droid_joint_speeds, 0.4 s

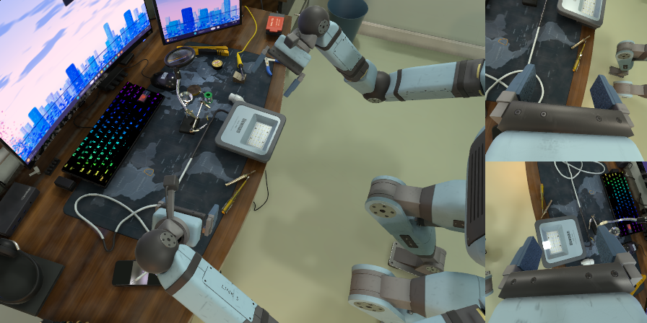R joints 51 12 -22 99 60 -89 134, 667 -84 222, 36 73 -59, 91 -14 39, 94. L joints 57 32 -28 73 -85 93 -58, 730 289 157, 6 -79 -61, -100 -7 0, 94. Torso joints 110. Camera 504 556 873, 19 -50 -85, -94 -35 -1

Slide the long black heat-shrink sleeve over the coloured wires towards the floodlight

done
